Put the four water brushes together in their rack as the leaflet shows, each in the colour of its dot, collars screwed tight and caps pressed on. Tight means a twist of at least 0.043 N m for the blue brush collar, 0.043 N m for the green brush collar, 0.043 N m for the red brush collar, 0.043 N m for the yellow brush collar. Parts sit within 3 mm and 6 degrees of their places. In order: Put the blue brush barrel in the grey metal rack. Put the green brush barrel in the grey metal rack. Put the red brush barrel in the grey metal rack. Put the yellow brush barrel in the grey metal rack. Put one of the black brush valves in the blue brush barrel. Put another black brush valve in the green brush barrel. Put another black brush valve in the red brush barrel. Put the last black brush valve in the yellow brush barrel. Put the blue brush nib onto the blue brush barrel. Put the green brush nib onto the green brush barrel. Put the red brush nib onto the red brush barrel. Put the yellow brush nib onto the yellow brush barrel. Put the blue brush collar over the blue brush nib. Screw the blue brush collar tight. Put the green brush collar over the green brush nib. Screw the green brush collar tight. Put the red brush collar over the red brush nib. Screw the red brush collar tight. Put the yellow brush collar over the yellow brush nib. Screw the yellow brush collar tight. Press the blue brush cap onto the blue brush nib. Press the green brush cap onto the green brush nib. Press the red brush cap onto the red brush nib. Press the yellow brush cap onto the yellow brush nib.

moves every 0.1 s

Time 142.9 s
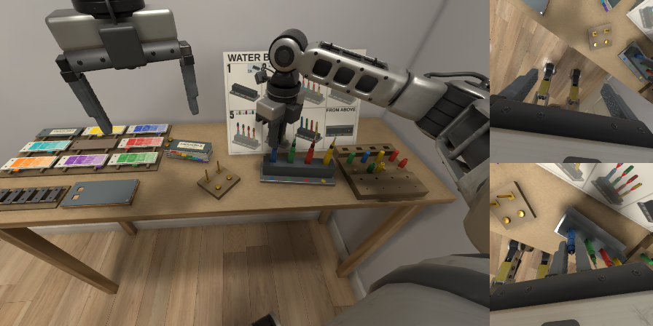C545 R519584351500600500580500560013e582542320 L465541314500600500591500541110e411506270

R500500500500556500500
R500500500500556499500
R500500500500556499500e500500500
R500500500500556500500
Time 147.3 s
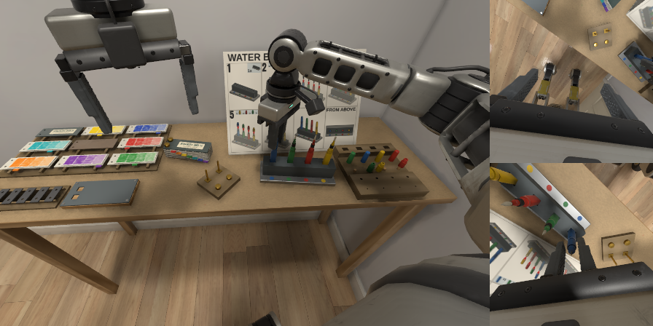C545 R519584351500600500441500419022e583540320 L465541314500600500591500541110e411506269

hold
R500500500500500501478
hold
R500500500
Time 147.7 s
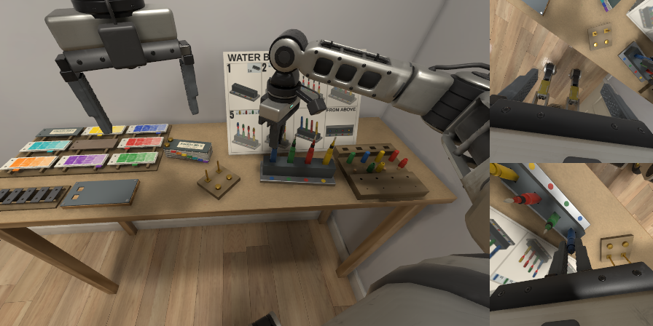C545 R519584351500600500443500418014e583539320 L465541314500600500591500541110e411506269

hold
hold
hold
R500500500500523500500
R500500500500546500500
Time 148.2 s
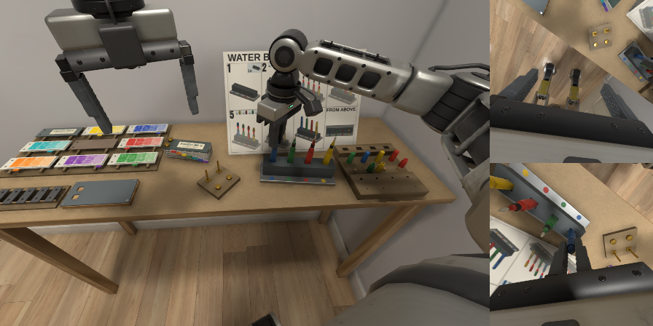C545 R519584351500600500425500433014e583539320 L465541314500600500591500541110e411506269

R500500500500556500500
R500500500500556500500
R500500500500556500500
R500500500500556500500e500499500
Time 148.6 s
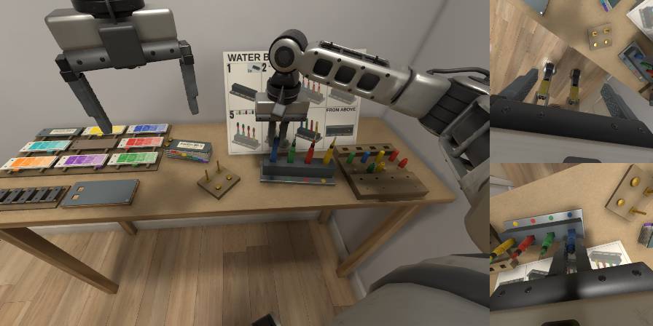C545 R519584351500600500400500510014e583540320 L465541314500600500591500541110e411506269

R500500500500556500500
R500500501500556500500
R500501501500556500500
R500500500500557500500
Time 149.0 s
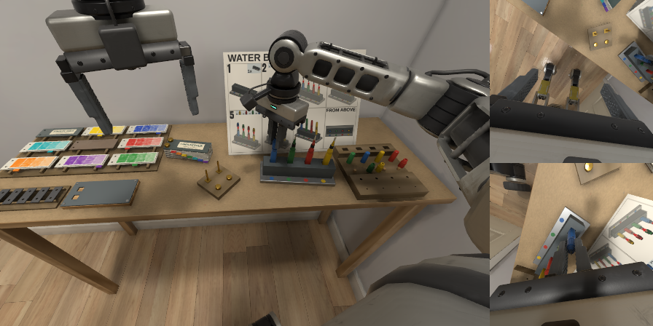C545 R519584351500600500440500580014e583541320 L465541314500600500591500541110e411506270

R500500500500557500500
R500500500500556500500e501498500
R500500500500556500500
R501500501500556500500
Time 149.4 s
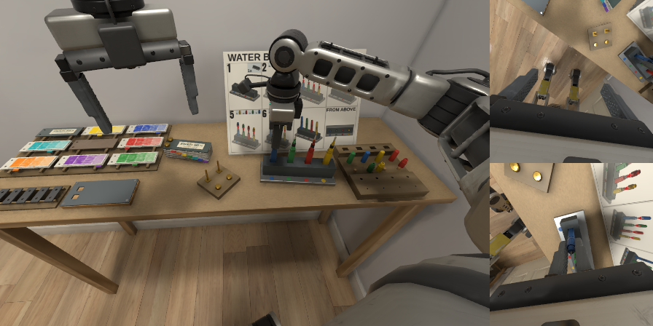C545 R518584351499600500519500598014e583541320 L465541314500600500591500541110e411506269

R501500501500556499500
R500500500500556499500
R500500500500556500500
R500500500500556500500
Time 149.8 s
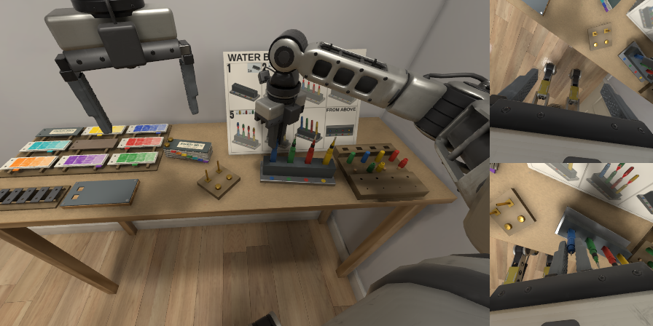C545 R519584351500600500585501552014e582542320 L465541314500600500591500541110e411506269

R500500500500556500500
R500501500500556499500e500500500
R501501500500557499500
R501500500500557500500
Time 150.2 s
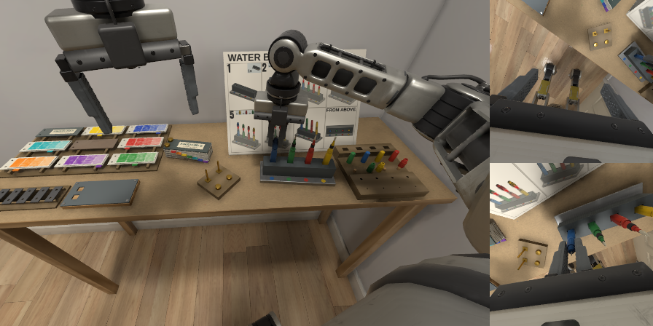C545 R519584351500600500596500471014e582543320 L465541314500600500591500541110e411506269

R501500500500556500500
R500500500500556500500
R500500500500556499500e500500500
R500500500500556499500
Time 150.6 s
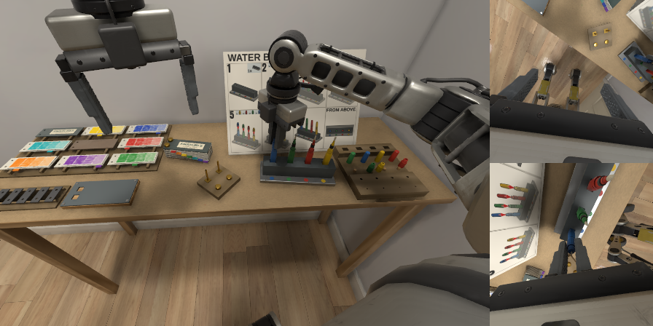C545 R518584351500600500543500410014e582544319 L465541314500600500591500541110e411506269

R500500500500556500500
R501501500500552500514
R501500500500533500508
R500500500500513500500
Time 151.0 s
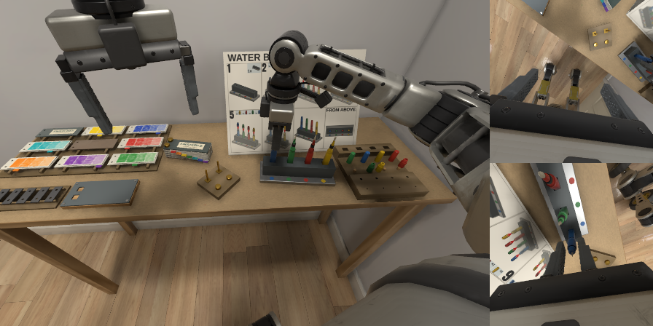C545 R519584351500600500484500401022e582545319 L465541314500600500591500541110e411506269

hold
R500500500500496500500
R500500500500476500500
R500500500500456500500
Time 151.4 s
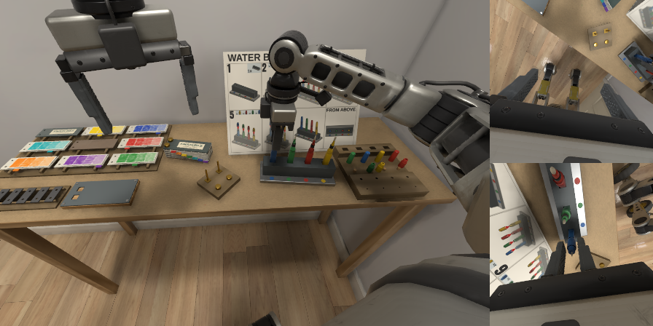C545 R519584351500600500507500400022e582545319 L465541314500600500591500541110e411506269

R500500500500446500500
R500500500500444500500e501494501
R500500500500444500500
R500500500500444500500
